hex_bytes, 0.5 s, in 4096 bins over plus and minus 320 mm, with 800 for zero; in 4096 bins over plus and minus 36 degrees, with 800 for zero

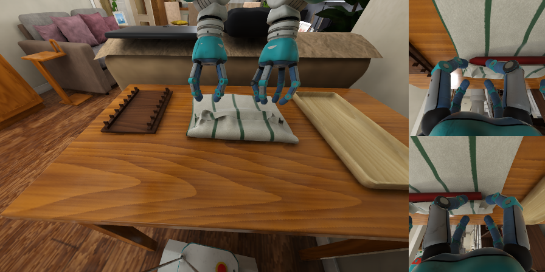R 170 181 317, -2 91 -41, 66 -30 -69, 46, tips 0 -30 123, 30 0 123, 0 29 123, -30 0 123. L 9 180 329, -3 91 -41, 75 29 60, 46, tips 0 30 123, 29 0 123, 0 -30 123, -30 0 123. Base. Head 10 45. Camera 981, 0 71 71, 100 0 0

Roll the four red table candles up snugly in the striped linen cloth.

8087E977C94393F7FBA0F8008008008008008008008008008008008008098157756C4943803A0E800800800800800800800800800800800800800800800800800
